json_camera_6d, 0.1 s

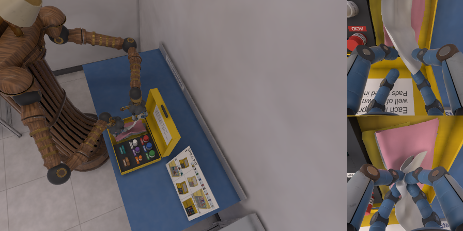R -401 108 1598, 13 32 94, 37 -89 26, 10, tips 0 -16 176, 12 1 173, 2 13 174, -13 0 174. L -264 -5 1564, -8 48 88, -93 -36 11, 41, tips 0 30 179, 31 0 179, 0 -30 179, -31 0 179. Base. Camera 2392, 11 -49 -86
{"right": {"position": [-0.401, 0.108, 1.598], "rotation": [-0.920, -0.310, 0.238, 0.368, -0.894, 0.255], "gripper": 0.010, "thumb": [0.000, -0.016, 0.176], "index": [0.012, 0.001, 0.173], "middle": [0.002, 0.013, 0.174], "ring": [-0.013, 0.000, 0.174]}, "left": {"position": [-0.264, -0.005, 1.564], "rotation": [-0.369, 0.802, -0.471, -0.926, -0.360, 0.113], "gripper": 0.041, "thumb": [0.000, 0.030, 0.179], "index": [0.031, 0.000, 0.179], "middle": [0.000, -0.030, 0.179], "ring": [-0.031, 0.000, 0.179]}, "base": [0.000, 0.000, 0.000]}

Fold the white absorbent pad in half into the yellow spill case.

{"right": {"position": [-0.419, 0.108, 1.593], "rotation": [-0.921, -0.312, 0.235, 0.368, -0.894, 0.257], "gripper": 0.000, "thumb": [0.000, -0.010, 0.172], "index": [0.007, 0.000, 0.171], "middle": [0.000, 0.007, 0.170], "ring": [-0.006, 0.000, 0.170]}, "left": {"position": [-0.267, 0.000, 1.575], "rotation": [-0.369, 0.802, -0.471, -0.926, -0.360, 0.113], "gripper": 0.041, "thumb": [0.000, 0.031, 0.179], "index": [0.030, 0.000, 0.179], "middle": [0.000, -0.030, 0.179], "ring": [-0.030, 0.000, 0.179]}, "base": [0.000, 0.000, 0.000]}
